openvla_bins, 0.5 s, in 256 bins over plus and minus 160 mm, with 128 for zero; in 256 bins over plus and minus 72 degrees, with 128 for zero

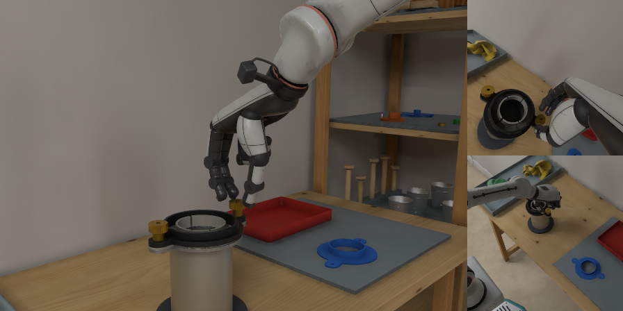R 7 61 787, -2 98 20, -63 -17 75, 33, tips 21 39 177, 34 94 178, 9 94 177, -14 57 94, -30 55 84. Base. Camera 404, 0 -98 -18

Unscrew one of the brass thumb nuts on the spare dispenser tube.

128 128 128 128 179 138 62 128 128 128 128 128 128 128 128 128 128 128 128 128 128 128 128 128 128
